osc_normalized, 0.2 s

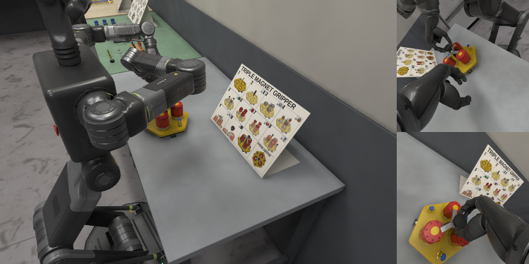R 331 150 971, 0 0 -100, 91 -41 0, 32, tips 16 22 124, 24 69 125, 6 69 125, -10 43 56, -22 42 51. L 381 379 960, 0 0 -100, 26 96 0, 38, tips 15 -20 124, 24 -74 125, 6 -73 125, -10 -40 66, -22 -39 60. Base. Camera -58 -759 1597, 41 65 -65, 85 -53 0

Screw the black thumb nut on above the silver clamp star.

[-0.002, 0.000, 0.003, 0.007, 0.007, -0.072, 0.64, 0.000, 0.000, 0.000, 0.000, 0.000, 0.000, 0.000, 0.000, 0.000, 0.000, 0.000, 0.000, 0.000, 0.000, 0.000, 0.000, 0.000, 0.000, 0.000, 0.000, 0.000, 0.20, 0.000, 0.000, 0.000, 0.000, 0.000, 0.000, 0.000, 0.000, 0.000, 0.000, 0.000, 0.000, 0.000, 0.000, 0.000, 0.000, 0.000, 0.000]
